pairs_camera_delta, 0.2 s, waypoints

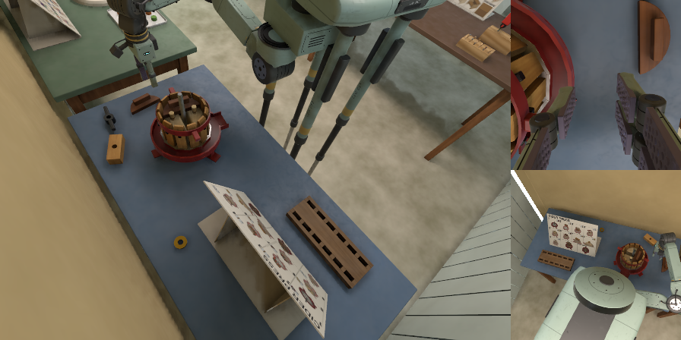R -355 -313 871, -10 49 87, -60 -72 34, 36. Base. Camera 840, 12 -49 -86

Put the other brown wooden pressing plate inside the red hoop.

position x=-44 y=-11 z=+39 rotation rx=+0.4 ry=-1.9 rz=-2.3 grip=+1 | base forward=+0 left=+0 turn_left=+0.0
